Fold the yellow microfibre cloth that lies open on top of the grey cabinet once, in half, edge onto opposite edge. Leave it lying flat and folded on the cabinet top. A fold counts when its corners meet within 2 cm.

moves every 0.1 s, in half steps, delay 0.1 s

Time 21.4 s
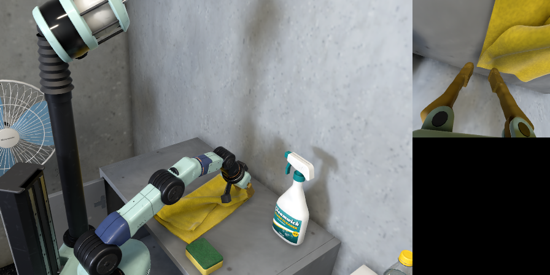C529 R539688497538582543424501565031e480643437

R453464455480492513500
R441484445476490517500
R436496438474488519500
R434500436471488521500
R432504436471488521500
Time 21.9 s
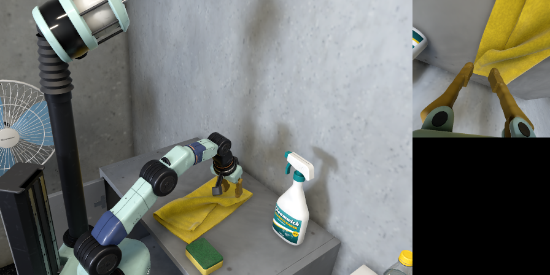C529 R525683484522594527419502558031e475633433

R430508434472488519500
R428514432474490519500
R426518432474490519500
R432520436476490517500
R441518445480492515500
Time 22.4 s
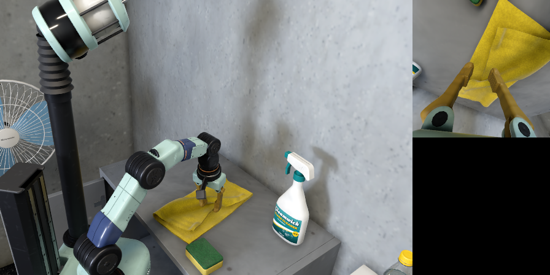C529 R507686467506600507413501550031e467624427

R455514457484494512500
R467510467488496510500
R480506482492496506500
hold
hold
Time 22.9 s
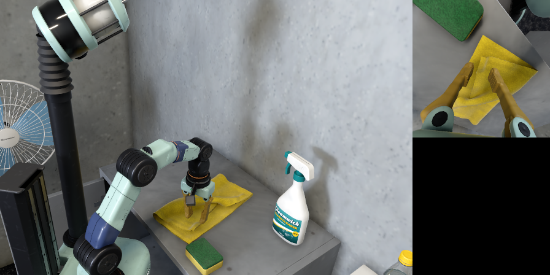C529 R500688460500600499411500546031e464622425

hold
R498526498498500502500
R498550496496500504500
R498550496
R500534498
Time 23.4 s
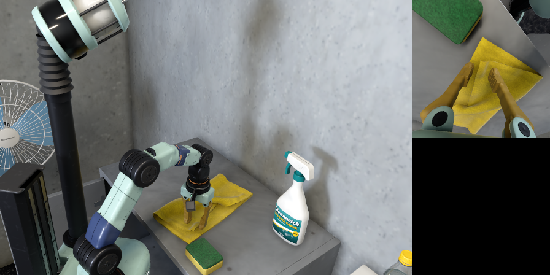C529 R499696460497600496411499546031e466623427

R500518498
R498508498500500500492
R496504500
R494502504500500500490
R494500504
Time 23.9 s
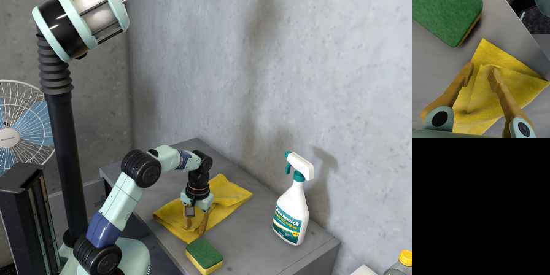C529 R499699460497600496411499546021e466624427

R494500504500500500490
R494502504500500500490
R494502504500500500494
R494500502500500500494
R494500502
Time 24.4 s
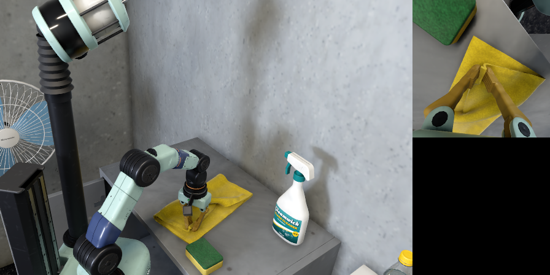C529 R497699461497600496411499546004e466623428

R494500502
R496500502
R496500502500500500490
R498498502
R498490500
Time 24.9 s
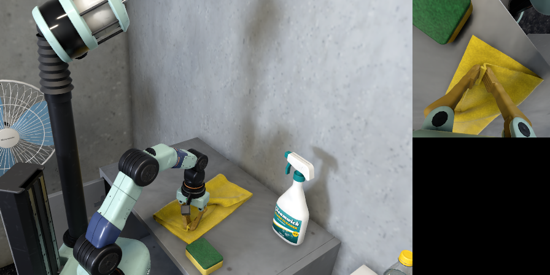C529 R496699461497600496411499546003e465623428

R500480500
R500468500
R500462500
R500472500
hold
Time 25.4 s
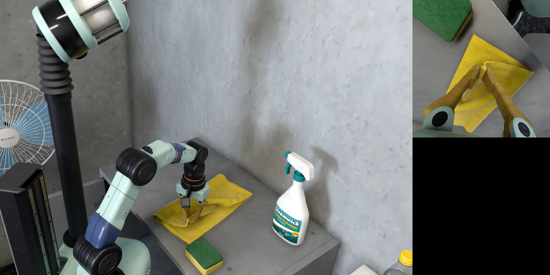C529 R496691462498600497411500546003e464622427

hold
hold
R500500498
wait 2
R498486498500504500500
R496470498498510500500
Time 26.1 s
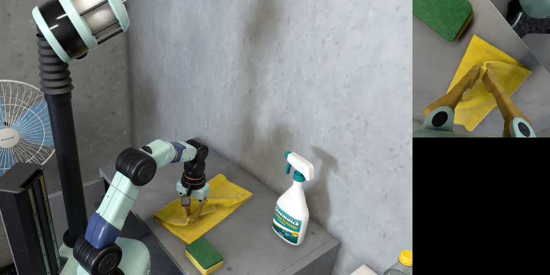C529 R496690461497600496412499547003e464622426

R496454496498518500500
R496454490498522500500
R497484478498522502500
R501520466496520502500
R503542464494516504500
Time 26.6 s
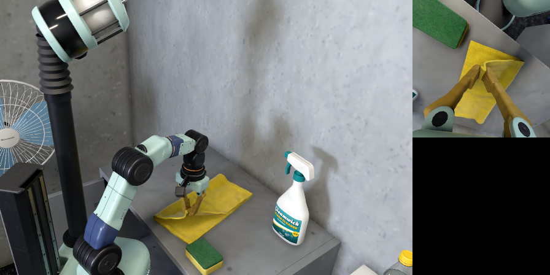C529 R495685457496600495421500562003e462620424

R503550468494512504500
R501548478496508502500
R500542484
R500530490500500500500
R500520494
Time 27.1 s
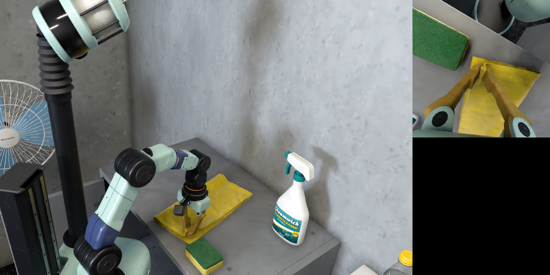C529 R495696452494600493425500567003e464621423

R500510498
hold
hold
hold
R502500498500500500510
R502500498500500500512
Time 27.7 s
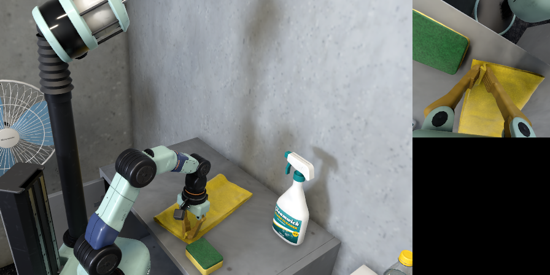C529 R496698451494600493425500566003e464621423

R504500498
R504498496500500500517
R504498494
R504498494
R506498494
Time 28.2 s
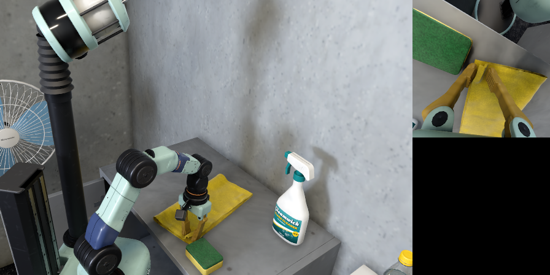C529 R497697450494600493425500566020e465621423

R506496496
R502492498
R500486500
R502476502500500500503
R502468506500500500505
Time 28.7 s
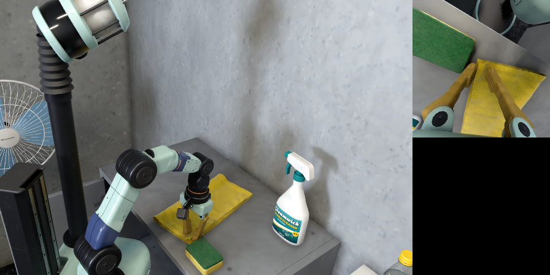C529 R497694450494600493425500566020e465620422

R504454510
R506442514500500498537
R506434516504500496500
R506430516506500496540
R506432514506500496540
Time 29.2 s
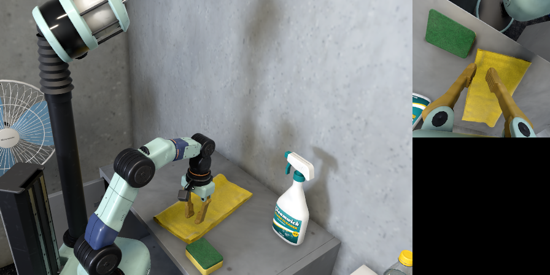C529 R499679454496600495425500566020e463620422

R504440512504500496540
R504454508504500496540
R504466506504500498540
R502482504502500500539
hold
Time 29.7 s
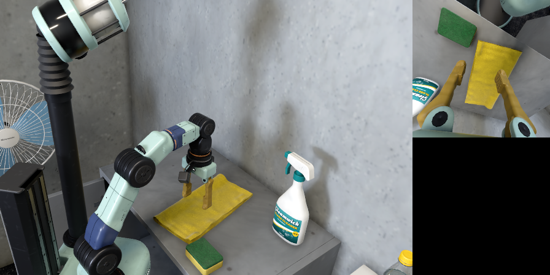C529 R500668456499600498425500566063e464620423

hold
hold
hold
hold
hold
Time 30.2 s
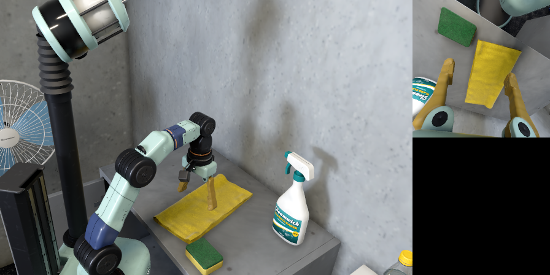C529 R500668456498600498425500566099e464621423

hold
hold
hold
hold
hold
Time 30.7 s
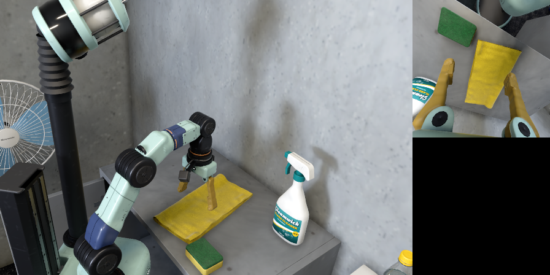C529 R500668456498600498425500566099e464621423

done
